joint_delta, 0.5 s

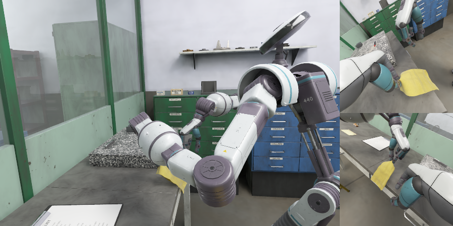R joints 98 6 -90 116 -122 65 -127, 400 320 959, -22 3 -97, 45 89 -7, 17, tips 22 32 153, 23 84 155, 9 55 93. L joints -13 56 44 119 94 -79 -37, 421 516 942, -7 -7 -100, -72 69 1, 0, tips 22 -43 154, 25 -62 154, 9 -56 78. Torso joints 473. Camera -533 1104 1401, 80 -56 -19, -58 -81 -4

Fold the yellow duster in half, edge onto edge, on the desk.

R500500500500501500500501t500500500i500500500m500500500 L583554369349512559407501t501485496i502512496m500500500
